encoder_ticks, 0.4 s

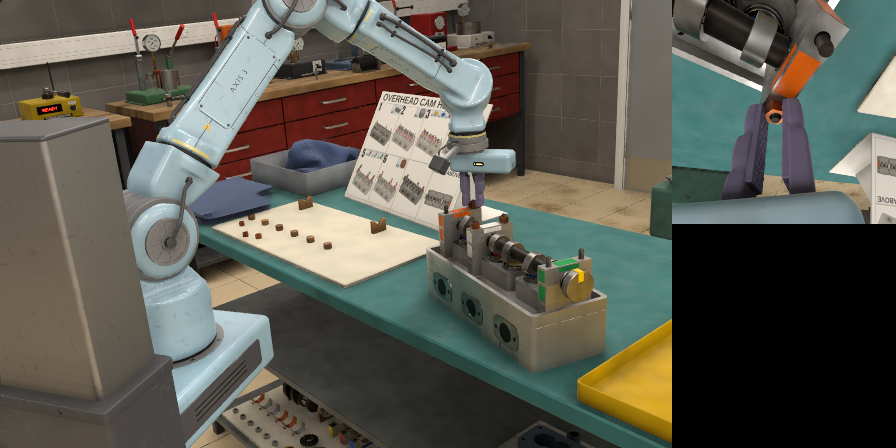R joints 25 40 -25 91 3 62 -68, 481 -364 166, 1 0 -100, 10 100 0, 12. Torso joints 502. Base. Camera -688 -627 535, 87 39 -32, 38 -92 -9
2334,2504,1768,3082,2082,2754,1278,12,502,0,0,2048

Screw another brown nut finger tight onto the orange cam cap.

2286,2526,1690,3071,2137,2779,1518,0,502,0,0,2048
